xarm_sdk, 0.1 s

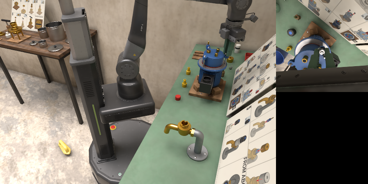R 497 -173 986, 0 1 -100, 9 -100 -1, 14. Base. Camera -49 -948 1459, 12 78 -61, 98 -20 -6
arm.set_servo_cartesian([496.8, -173.1, 986.4, -179.6, 0.0, 5.4])
arm.set_gripper_position(108)
base.move(0.0, 0.0, 0.0)

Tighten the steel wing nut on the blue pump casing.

arm.set_servo_cartesian([496.7, -174.3, 986.6, -179.8, 0.0, 5.2])
arm.set_gripper_position(46)
